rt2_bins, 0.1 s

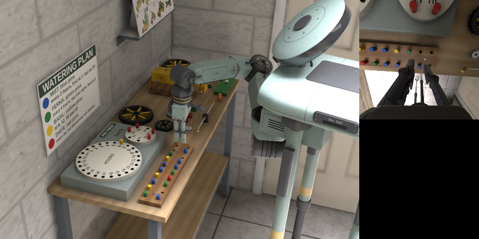R 552 39 94, 1 0 -100, 31 -95 0, 22. Base. Camera -244 1309 1045, 46 -73 -51, -84 -54 2

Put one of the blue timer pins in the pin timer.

0 125 127 117 129 128 130 207 128 128 128
